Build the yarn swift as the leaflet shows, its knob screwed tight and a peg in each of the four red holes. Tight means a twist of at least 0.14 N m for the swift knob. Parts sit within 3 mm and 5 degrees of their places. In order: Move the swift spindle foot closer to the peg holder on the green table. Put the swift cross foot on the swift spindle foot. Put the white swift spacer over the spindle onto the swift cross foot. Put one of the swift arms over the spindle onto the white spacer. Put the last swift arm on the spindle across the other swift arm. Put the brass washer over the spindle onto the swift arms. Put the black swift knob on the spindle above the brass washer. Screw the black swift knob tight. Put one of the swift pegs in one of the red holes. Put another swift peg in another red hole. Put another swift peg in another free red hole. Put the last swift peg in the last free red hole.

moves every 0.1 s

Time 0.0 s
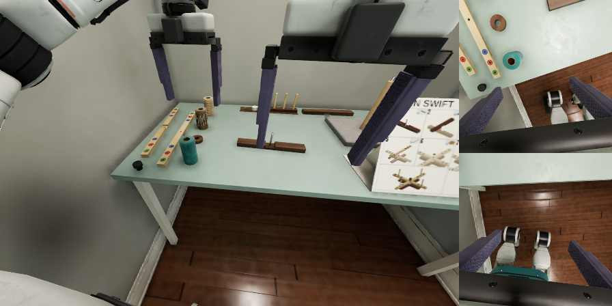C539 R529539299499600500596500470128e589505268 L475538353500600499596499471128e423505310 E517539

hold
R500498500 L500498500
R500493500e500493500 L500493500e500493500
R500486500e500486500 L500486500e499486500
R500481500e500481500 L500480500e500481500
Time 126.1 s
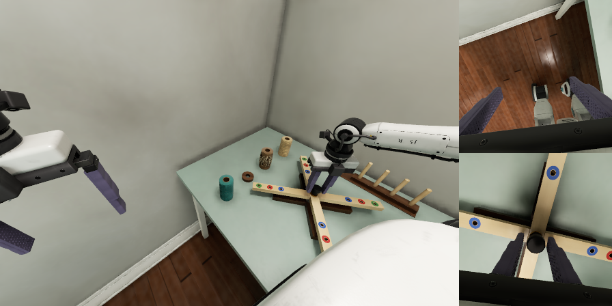C539 R582623343500600500599500490045e626534285 L431571284501600500587499550128e385508224 E470539

R500500500500500500460
R500500500500500500466
R500500500500504500500e500504500
R500500500500523500500e500504500
R500500500500544500500e500502501
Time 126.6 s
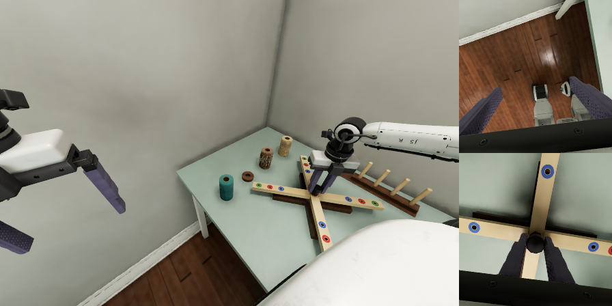C539 R583622343500600500597500475033e626534284 L431570284501600500587499550128e385508224 E470539

R500500500500553500500
R500501500500554500500
R500501500500554500500
R500501500500554500500
R499500499500554500500
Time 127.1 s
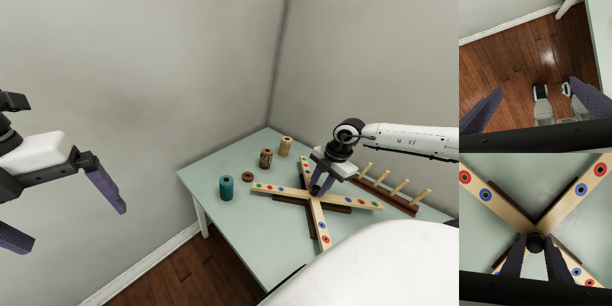C539 R583623343500600500528500404033e626534285 L431571284501600500587499550128e385508225 E470539

R499500499500554500500
R499500499500554501500e501503498
R499500500500554501500
R499500500500554500500
R499500500500554500500
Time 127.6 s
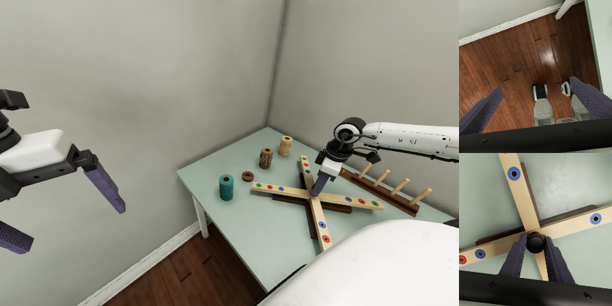C539 R583623342500600500431500428033e626534285 L431570284501600500587499550128e385508224 E470539

R500500500500554500500
R500500500500555500500
R500500501500555500500
R500500501500554500500e501503499
R500500501500554500500
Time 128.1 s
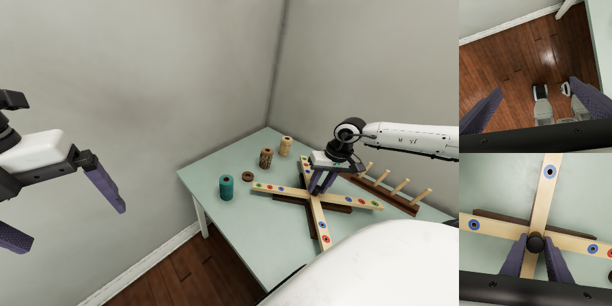C539 R583623342500600500403500524033e626534285 L431570284501600500587499550128e385508224 E470539

R500500500500554500500
R500500500501554500500
R500500500501554500500
R500500500500554500500
R500500500500554500500
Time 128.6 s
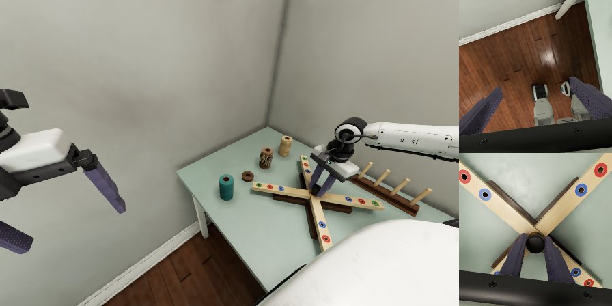C539 R582623342500600500472500596033e626533284 L431570284501600500587499550128e385508224 E470539

R500500500500555500500e500503500
R500500500500551500500
R500500500500531500500
R500500500500510500500
hold
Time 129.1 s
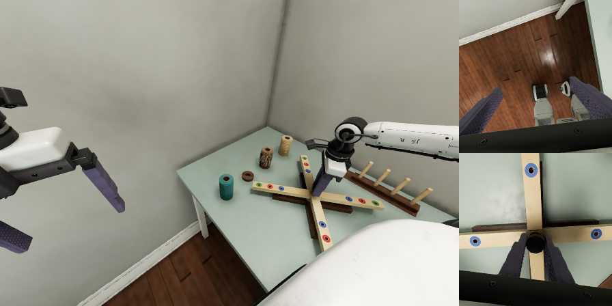C539 R582622342500600500540500592033e626533284 L431569284501600500587499550128e385508224 E470539

hold
hold
hold
R500501500
hold
hold
R500501500500500500514
R500501500500500500512
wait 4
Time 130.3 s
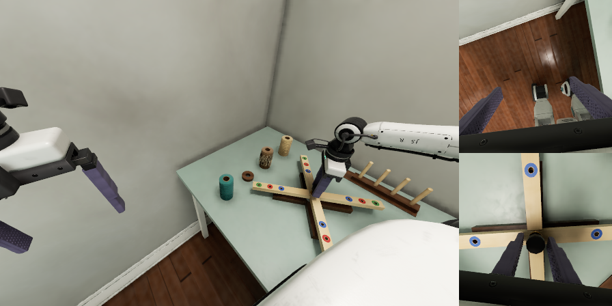C539 R582622342500600500540500592045e626533284 L431570284501600500587499550128e385508224 E470539

R500500500500488500500
R500500500500465500500
R500500500500450500500
R500500500500447500500
R500500500500446500500
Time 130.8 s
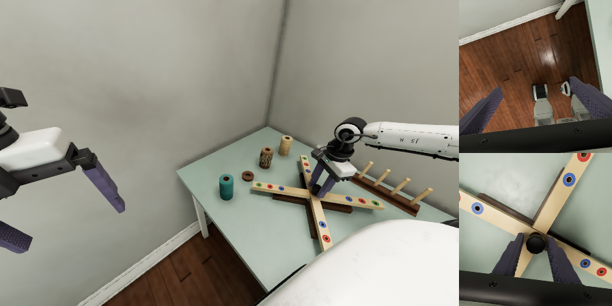C539 R582622342500600500475500597045e626533284 L431570284501600500587499550128e385508224 E470539

R500500500500446500500e501502499
R500499500500446500500e501503499
R500499500500446500500
R500500500500446500500
R500501500500446500500
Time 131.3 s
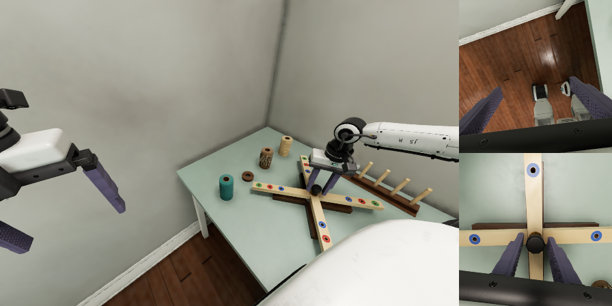C539 R583623342500600500404500527045e626534285 L431570284501600500587499550128e385508224 E470539

R500500501500445500500
R500500501500445500500
R500500500500446500500
R501500500500446500500e501502499
R501500500500446500500e501503499
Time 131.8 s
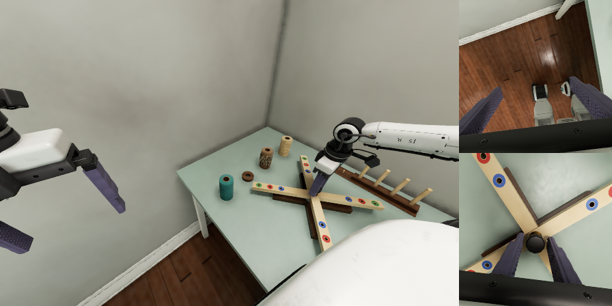C539 R583623342501600500429501430045e626534285 L431570284501600500587499550128e385508224 E470539

R500500501500446501500e500501500
R499501500500446500500e500500500
R499500500500446500500
R500499500500446500500
R501500499500446500500
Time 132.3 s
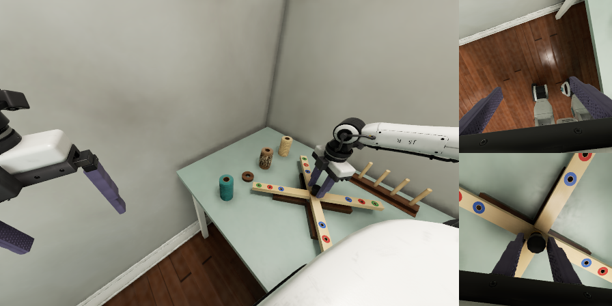C539 R583623343500600501525501403045e626534285 L431570284501600500587499550128e385508224 E470539

R500500499500446500500
R500500500500446500500
R500500500500446499500
R500500500500446499500e500503500
R500500500499458500500
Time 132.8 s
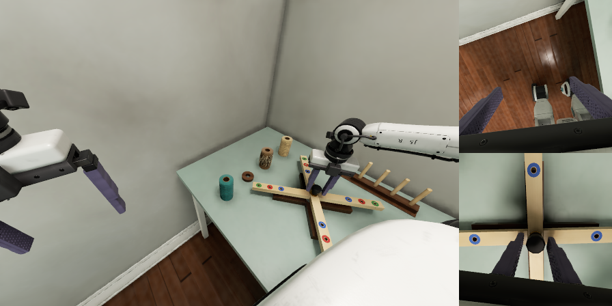C539 R582623343500600500596500473045e626533285 L431570284501600500587499550128e385508224 E470539

R500500500499480500500
hold
R500500500
R500500500500501500460
R500500500500501500460
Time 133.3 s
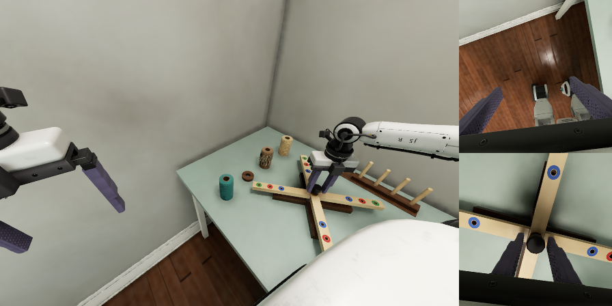C539 R582622343500600500600500490045e626533285 L431570284501600500587499550128e385508224 E470539

R500500500500500500460
hold
hold
R500500500500500500490
R500500500500513500490
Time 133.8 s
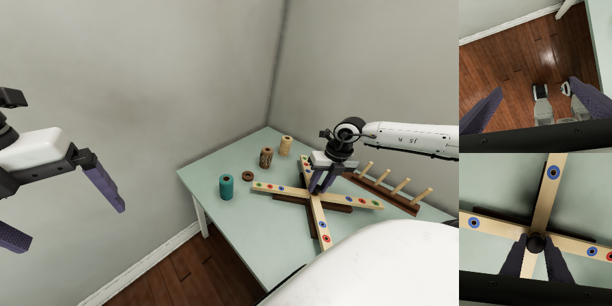C539 R583622343500600500599500488033e626533285 L431570284501600500587499550128e385508224 E470539

R500500500500535500490
R500500500500549500500
R500500500500553500500
R500500500500554500500
R500500499500555500500e502502498
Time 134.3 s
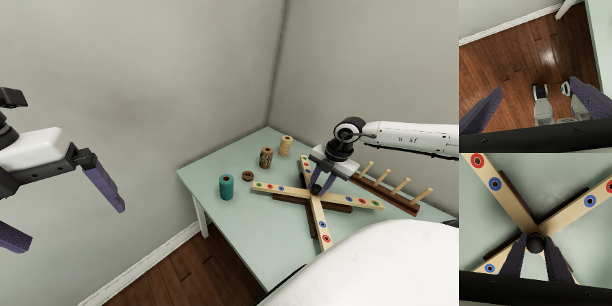C539 R583622343500600500548500412033e625533285 L431570284501600500587499550128e385508224 E470539

R500500499500555500500
R500499500500554500500
R500500499500554500500
R500500499500554500500
R500500500500554500500
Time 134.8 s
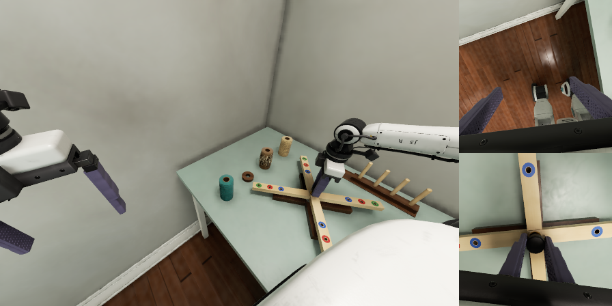C539 R583623342500600501448500415033e626534284 L431571284501600500587499550128e385508224 E470539

R500500500500554500500
R500500500500554500500e501503499
R500499500500554500500
R500499500499555500500
R500500500500555500500
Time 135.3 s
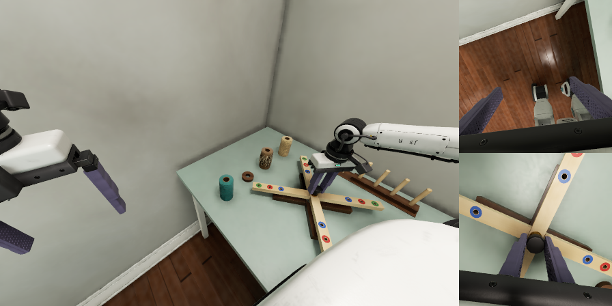C539 R583623342500600500400500503033e626534284 L431570284501600500587499550128e385508224 E470539

R500500500500554500500
R501500500500554500500
R501500500500554500500
R500500500500554500500e500503500
R500500500500554500500e500504500
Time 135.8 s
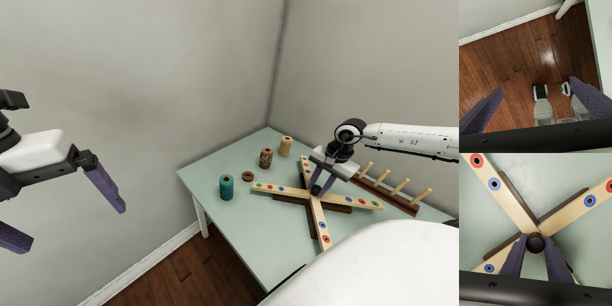C539 R583623342500600500452500588033e626534284 L431570284501600500587499550128e385508224 E470539

R500500500500554500500
R500500500500555500500
R500500500500555500500
R500500500500542500500
R500500500500519500500
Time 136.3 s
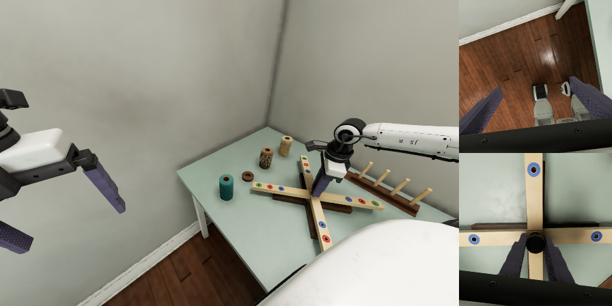C539 R582623342500600500539500592033e626534284 L431570284501600500587499550128e385508224 E470539

hold
hold
R500500500500500500514
R500500500500500500512
hold
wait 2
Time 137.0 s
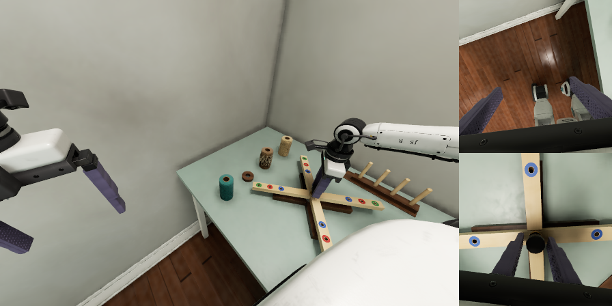C539 R582623342500600500539500592045e626534284 L431570284501600500587499550128e385508224 E470539

hold
R500500500500496500500
R500500500500477500500
R500500500500457500500
R500500500500448500500e501502499
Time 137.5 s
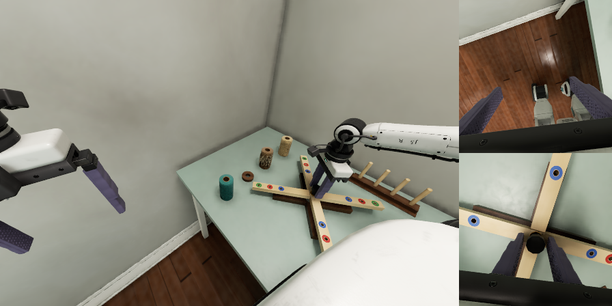C539 R583623342500600500496500600045e626533284 L431570284501600500587499550128e385508224 E470539

R500500500500446500500e501503499
R500500500500445500500
R500500500500446500500
R500500500500446500500
R500500500500446500500
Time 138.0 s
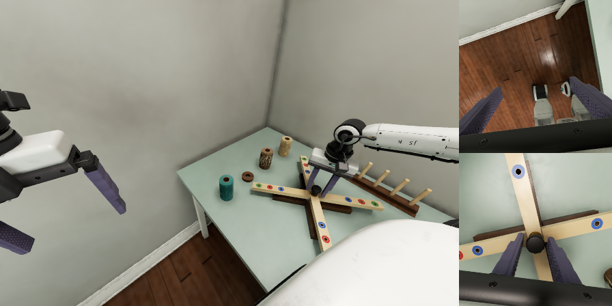C539 R583624342500600500411500546045e626534284 L431571284501600500587499550128e385508224 E470539

R500501500500446500500
R500501500500446500500
R499499501500446500500e500503500
R499499500500445500500e500504500
R500500500500445500500
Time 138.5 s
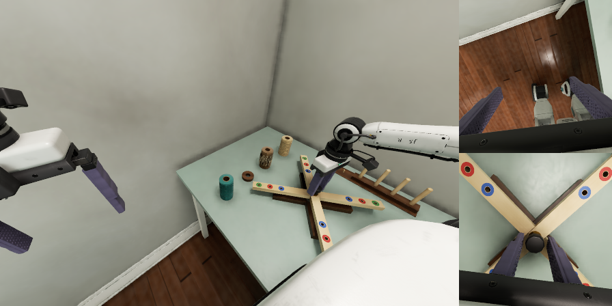C539 R583623342500600500416500446045e626534285 L431570284501600500587499550128e385508224 E470539

R501500500500446500500
R500500500500446500500
R500500500500446500500
R500500500500446500500
R501500499500446500500
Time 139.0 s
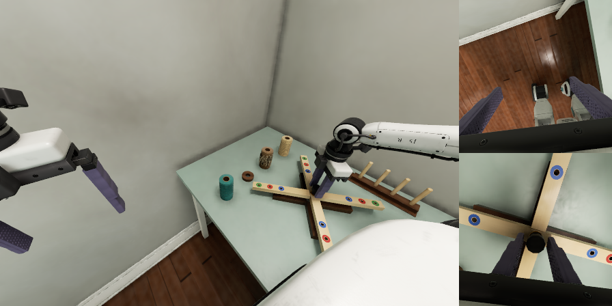C539 R583623342500600500505500400045e625533285 L431570284501600500587499550128e385508224 E470539

R501500500500446500500e501502499
R500500501500446500500e500503500
R500500500500446500500e500501501
R500500499499446500500e500501500
R499499500500446500500
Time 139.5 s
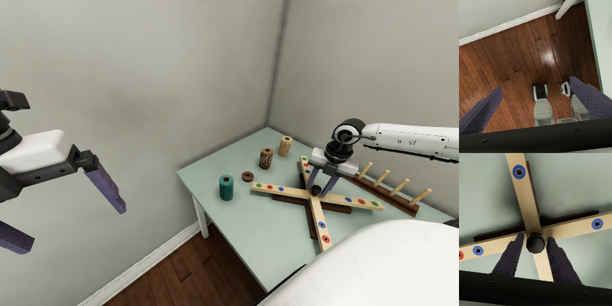C539 R583623343499600500589500454045e626534285 L431570284501600500587499550128e385508225 E470539

R500500500500450500500
R501499500500469500500
R501500500500489500500
hold
R500500500500501499460
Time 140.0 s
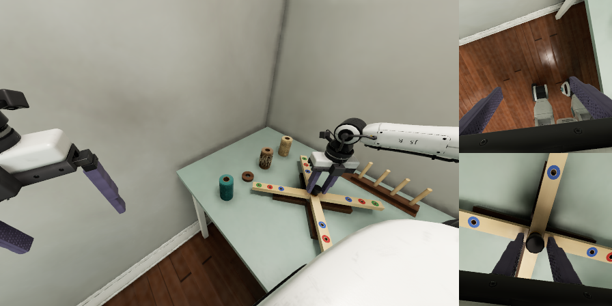C539 R583623343500600500600500491045e626534284 L431570284501600500587499550128e385508224 E470539

R500500500500501499460
R499500500500500500460
hold
R500500500500500500467
hold
R500500500500504500500
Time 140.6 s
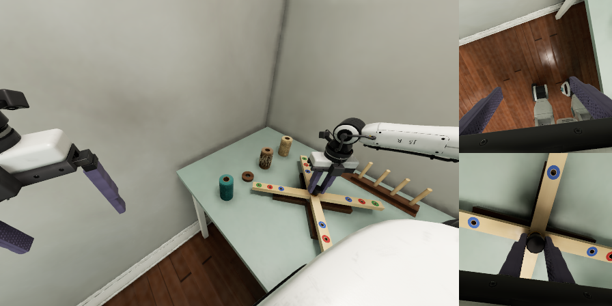C539 R583623343500600500600500491033e626534285 L431570284501600500587499550128e385508224 E470539

R500500500500522500500
R500500499500540500500
R500500500500548501500
R500500500500550501500
R500500500500550500500e500503501
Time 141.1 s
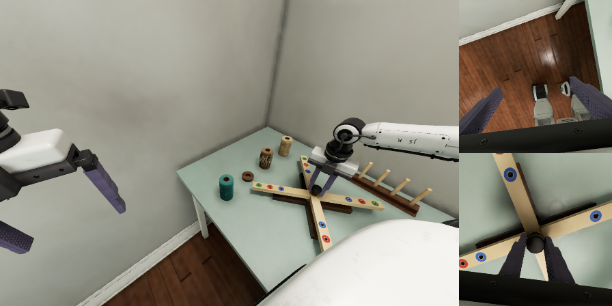C539 R583623343500600500569500428033e625533285 L431570284501600500587499550128e385508224 E470539

R500500500500550500500e501503499
R500500500500550500500e500501499
R501500500500550500500
R500500500500551500500
R500500500500551500500
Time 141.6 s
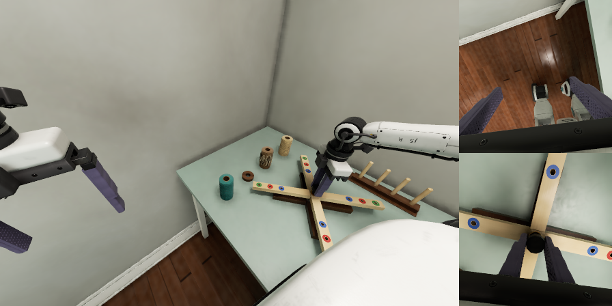C539 R583622342500600500479500402033e626533285 L431569284501600500587499550128e385508224 E470539

R500500500500550500500
R500500500500550499500
R500500500500550499500
R499500500500550500500e501503499
R499500500500550500500
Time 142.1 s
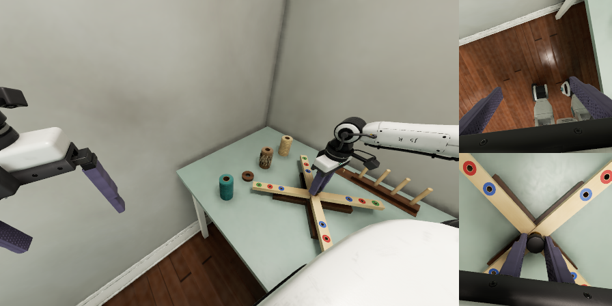C539 R583623342500600500408500462033e626533285 L431570284501600500587499550128e385508224 E470539

R499500500500550500500
R500500500500550500500
R500500500500550500500
R499501500500550499500
R499501500500550499500
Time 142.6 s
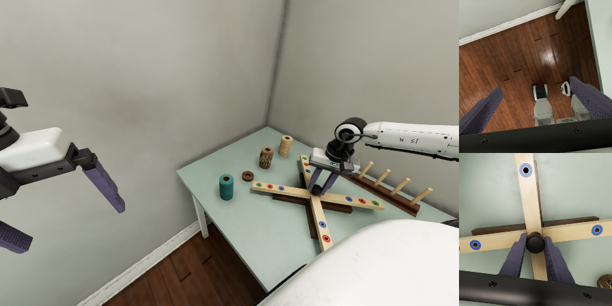C539 R583623342500600500416500554033e626533285 L431570284501600500587499550128e385508224 E470539

R499501500500550500500e501503500
R499501500500548500500
R499502500500537500500
R499504500500525500500
R499504500500522500500
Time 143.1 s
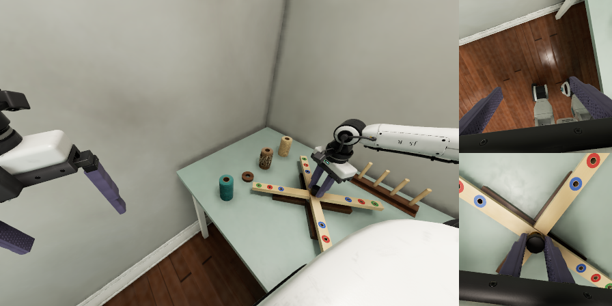C539 R583624342500600500477500597033e626534285 L431571284501600500587499550128e385508225 E470539

R499504500500525500500
R499504500500526500500
R499503500500526501500
R499503500500526501500
R499503500500525500500
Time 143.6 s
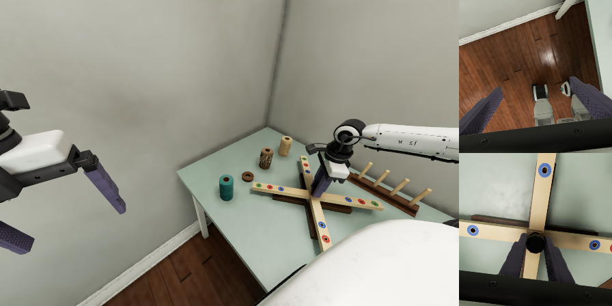C539 R582624342500600500526500596033e626534285 L431571284501600500587499550128e385508225 E470539

R499503500500515500500
R499503500500505501500
R500500500500500500500
hold
hold
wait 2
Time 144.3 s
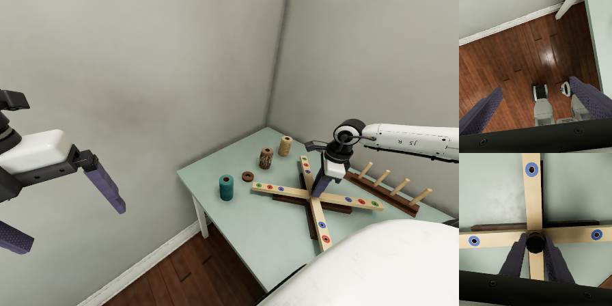C539 R582624342500600500539500592033e626534285 L431570284501600500587499550128e385508224 E470539

R500500500500499500514
R500500500500499500512
hold
hold
R500500500500499500500
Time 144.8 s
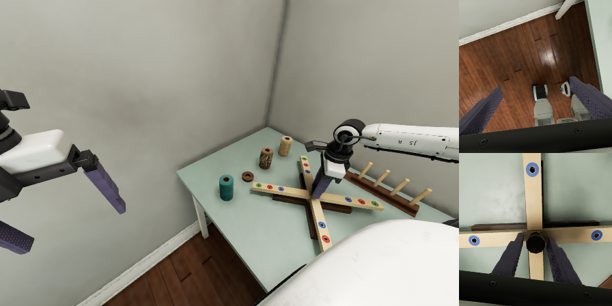C539 R582624342500600500538500593045e626534285 L431570284501600500587499550128e385508224 E470539

R500500500500486500500
R500500500500470500500
R500500501500461500500
R500500501500461500500
R500500500500474500500
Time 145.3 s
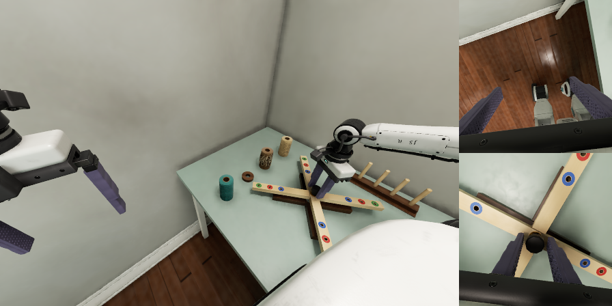C539 R582624342500600500481500598045e626533285 L431570284501600500587499550128e385508224 E470539

R500500500500490500500
hold
R500500500500500500460
R500500500500500500460
R500500500500500500460
R500500500500500500460
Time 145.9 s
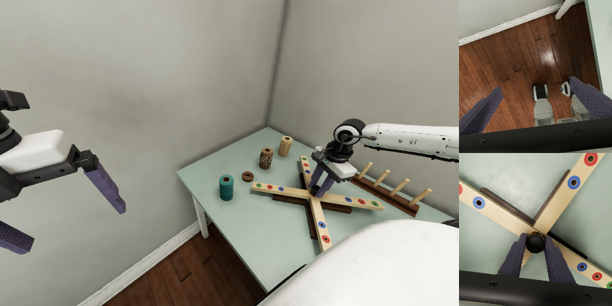C539 R583624342500600500476500597033e626533285 L431570284501600500587499550128e385508224 E470539

R500500500500500500490
R500500500500500500490
R500500500500500500490
R500501500
R500503500500501500500
R500503500500505500500
R500503501500510500500
R500504501500512500500
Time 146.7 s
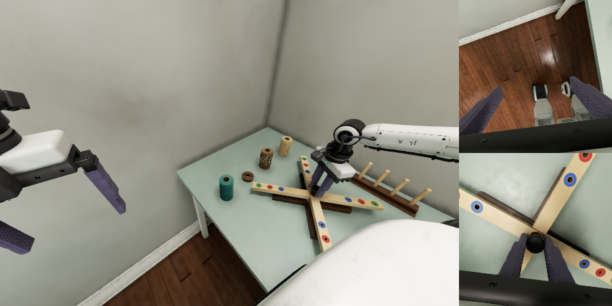C539 R583624343500600500485500599033e626533285 L431571284501600500587499550128e385508225 E470539

R500504501500512500500
R500504501500509500500
hold
hold
R500501501500500500500
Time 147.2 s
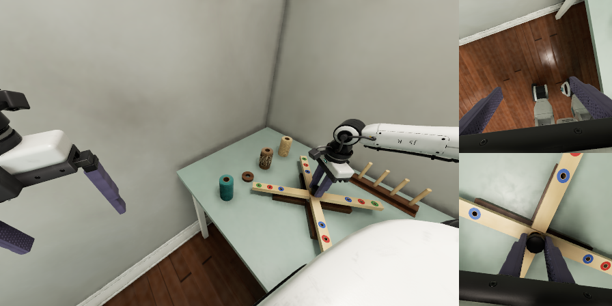C539 R583624343501600500494500600033e626533285 L431571284501600500587499550128e385508225 E470539

hold
hold
hold
R500500500
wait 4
R500500500500500500517
hold
hold
hold
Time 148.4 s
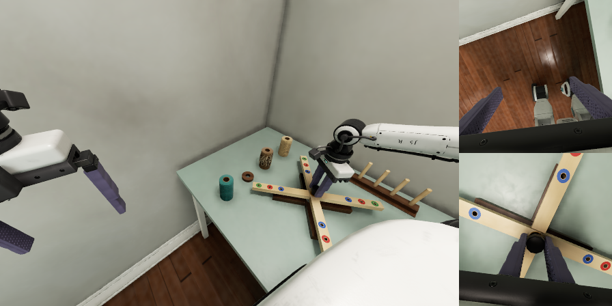C539 R582624342501600500494500600036e626533285 L431570284501600500587499550128e385508224 E470539

hold
hold
R500494500500499500500
R500480500500496501500
R500466500499489502500
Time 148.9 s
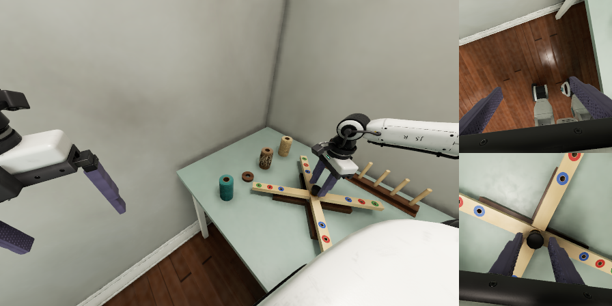C539 R582617342500600500489500599050e626533283 L431571284501600500587499550128e385508224 E470539

R501456499499480504500
R508454498499474505503
R520457497498472505500
R531465496497472505500e504500487
R540474496497472504500e503501490
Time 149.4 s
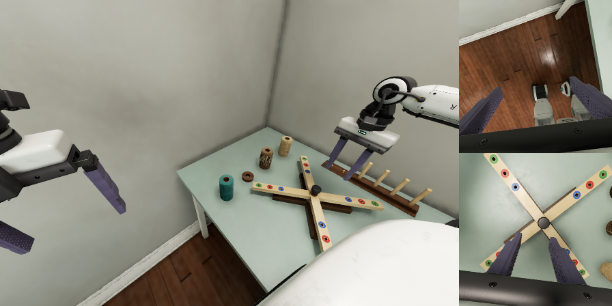C539 R593595341491599495442499582053e628530276 L431570284501600500587499550128e385508224 E470539

R547482495496471503494e502500493
R551487494496471503500e501499497
R552492494496472503493e500500501
R551495493495472502500
R550498493495471501500e497494508
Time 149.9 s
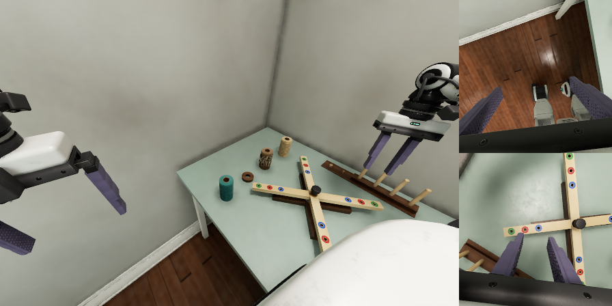C539 R621589337491598482408499540046e629531275 L431571284501600500587499550128e385508224 E470539

R550499494495471500500e495487510
R552500494495471500500e494485512
R553502493495471499500e494490513
R554504494495471498500e495497513
R553506496495471498500
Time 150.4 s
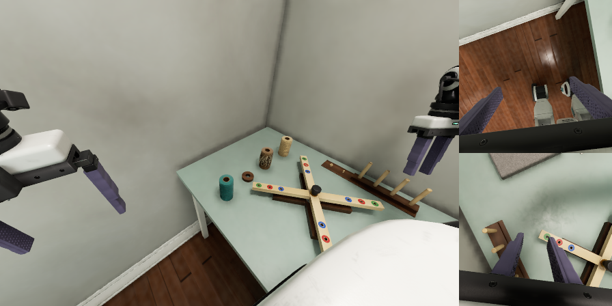C539 R650590334503596471401499486046e626526281 L431571284501600500587499550128e385508224 E470539

R553507497495472498500
R554507498495471497500
R554510501496471496500
R552515504496471495500
R543524506496471495500
